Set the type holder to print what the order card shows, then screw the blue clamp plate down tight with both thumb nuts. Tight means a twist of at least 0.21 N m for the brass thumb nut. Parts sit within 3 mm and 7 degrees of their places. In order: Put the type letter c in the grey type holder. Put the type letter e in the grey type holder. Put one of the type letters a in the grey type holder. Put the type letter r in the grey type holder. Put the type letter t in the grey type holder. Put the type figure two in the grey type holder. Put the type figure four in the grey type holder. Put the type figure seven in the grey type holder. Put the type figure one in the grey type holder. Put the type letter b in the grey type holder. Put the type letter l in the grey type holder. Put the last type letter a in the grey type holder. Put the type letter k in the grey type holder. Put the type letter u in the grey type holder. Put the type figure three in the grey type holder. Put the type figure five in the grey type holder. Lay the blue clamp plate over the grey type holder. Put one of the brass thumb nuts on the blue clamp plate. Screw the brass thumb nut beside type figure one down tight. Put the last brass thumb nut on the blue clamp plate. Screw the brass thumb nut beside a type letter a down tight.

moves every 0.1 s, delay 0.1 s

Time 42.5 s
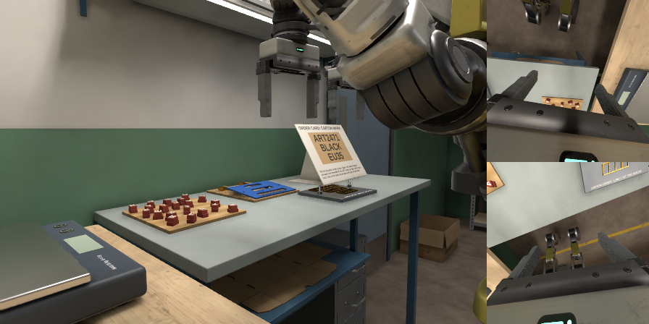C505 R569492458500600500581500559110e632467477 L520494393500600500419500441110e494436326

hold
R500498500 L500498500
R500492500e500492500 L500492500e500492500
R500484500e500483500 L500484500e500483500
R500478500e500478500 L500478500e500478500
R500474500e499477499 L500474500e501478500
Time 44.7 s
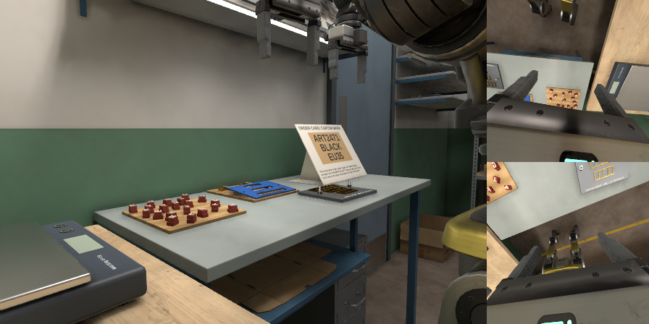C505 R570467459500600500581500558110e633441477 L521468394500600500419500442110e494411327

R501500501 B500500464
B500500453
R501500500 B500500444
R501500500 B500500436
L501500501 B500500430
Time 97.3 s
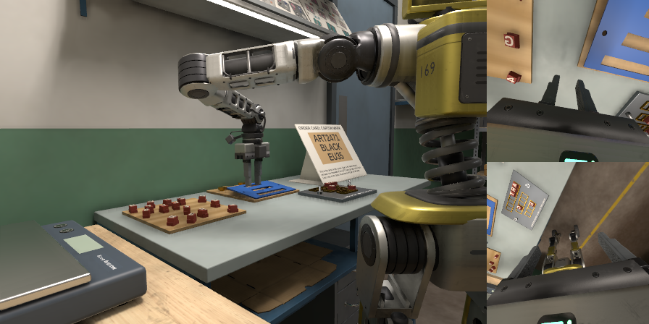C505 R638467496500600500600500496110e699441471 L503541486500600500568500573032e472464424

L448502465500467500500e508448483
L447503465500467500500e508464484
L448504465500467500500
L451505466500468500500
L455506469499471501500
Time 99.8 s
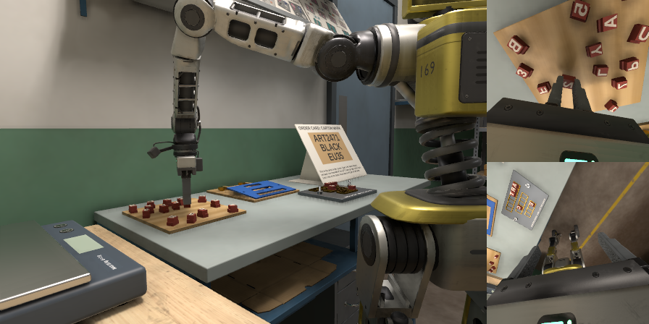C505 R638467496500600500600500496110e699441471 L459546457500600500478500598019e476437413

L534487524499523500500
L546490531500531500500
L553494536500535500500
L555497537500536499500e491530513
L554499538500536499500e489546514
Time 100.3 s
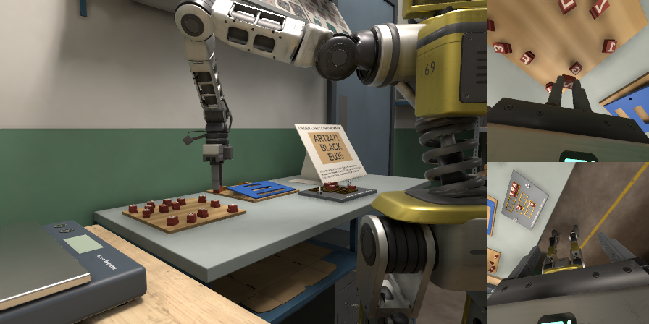C505 R638467496500600500600500496110e699441471 L482541472499600499530501596019e476438416

L554499538501537500500e491562517
L555499538501537500500
L555499537500536500500
L554500537500536500500
L555501537500536500500
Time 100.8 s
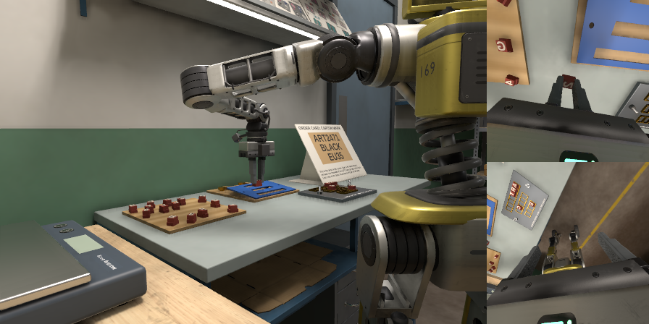C505 R638467496500600500600500496110e699441471 L512540492500600500584500554019e474474428

L556501537500536500500
L556501537500537500500
L556501537500537500500
L556502537500537499500
L555502537501537499500
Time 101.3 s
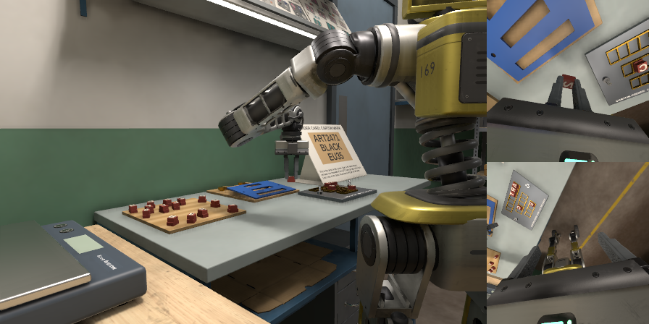C505 R638467496500600500600500496110e699441471 L542540512499600499599500487019e495497456

L554502537501536499500
L552503535501535500500
L548504532501532500500
L536504524501524499500
L523504516500515499500
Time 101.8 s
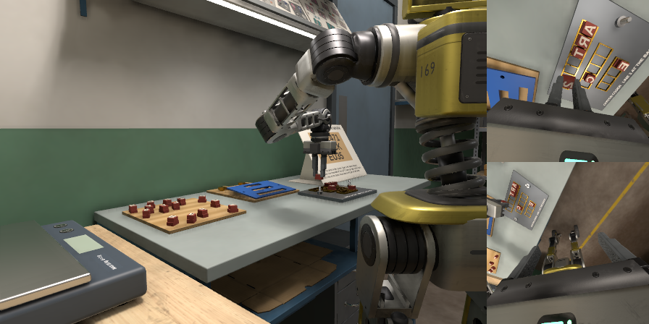C505 R638467496500600500600500496110e699441471 L570542531499600500571500430019e520496477

L510503507500507499500
L503501502
hold
hold
L500508500
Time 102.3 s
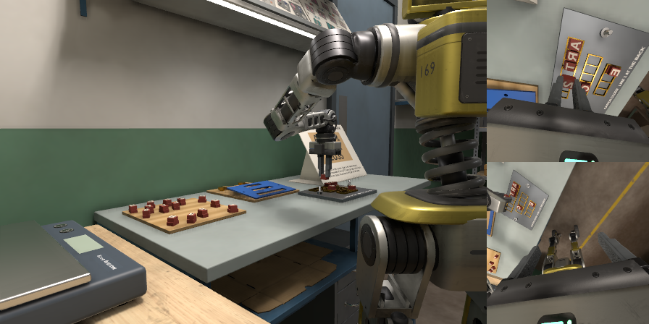C505 R638467496500600500600500496110e699441471 L574542534500600500564500424019e527494480

L500516500
L500518500
L500515500
L500512500
L500509500
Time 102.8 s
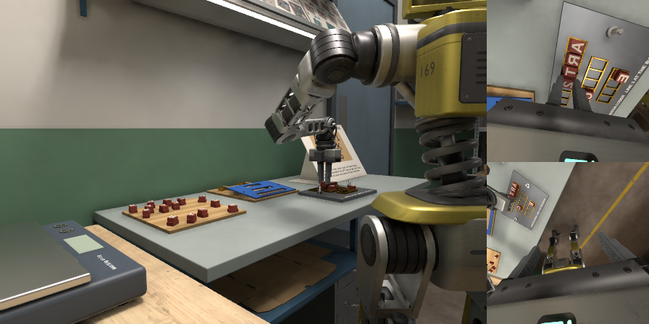C505 R638467496500600500600500496110e699441471 L574550534500600500565500424019e528496479

hold
L500506500500500500500
hold
hold
L500501500500500500514
L500501500500500500513
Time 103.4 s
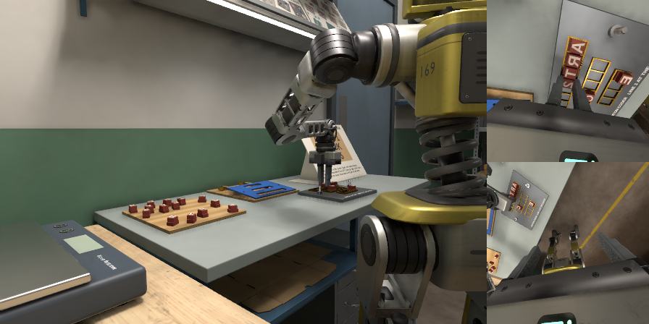C505 R638467496500600500600500496110e699441471 L574551534500600500565500424019e528497479

hold
hold
L500498500
L500489500
L499480499500499500500
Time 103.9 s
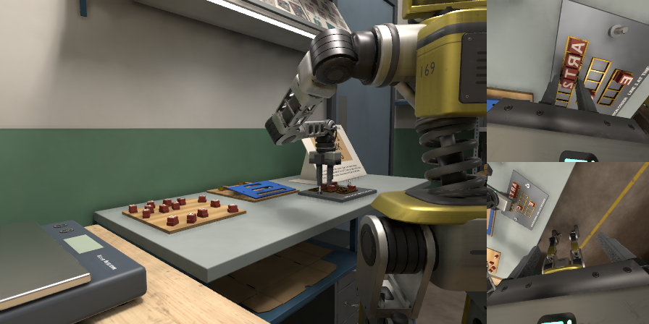C505 R638467496500600500600500496110e699441471 L574551533500600500564500424032e528497479

L492482493500496500500
L482488484500492500500
L468492472500486500500
L458492462500481500500
L452494456499478500500e450506462
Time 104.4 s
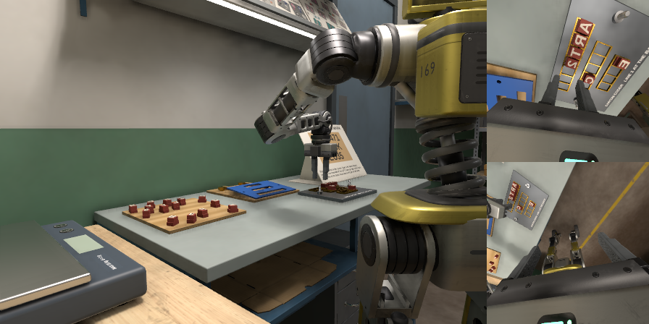C505 R638467496500600500600500496110e699441471 L566543527500600501574500432032e517496475

L450495454499477500500e451502456
L450497454499477500500
L450498454499477500500
L449500454499477500500
L449500454499477500500
